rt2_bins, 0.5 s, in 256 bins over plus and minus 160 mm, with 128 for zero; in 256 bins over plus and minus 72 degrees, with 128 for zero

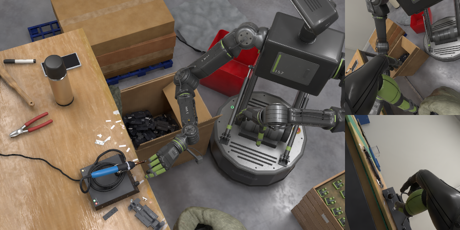R 672 -383 800, 62 -61 -49, 71 16 69, 14, tips 14 26 124, 15 67 125, 6 44 74, -10 41 66, -22 39 60. L 436 -79 957, 26 0 -97, 82 53 22, 96, tips 15 12 123, 21 -106 124, 4 -107 126, -13 -107 122, -28 -104 102. Camera 1244 -155 2335, -48 -13 -87, -36 93 5

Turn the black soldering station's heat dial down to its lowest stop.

0 133 123 124 127 129 129 217 128 128 128 128 128 128 128 128 128 128 128 128 128 128 128 128 128 128 128 128 128 0 128 128 128 128 128 128 128 128 128 128 128 128 128 128 128
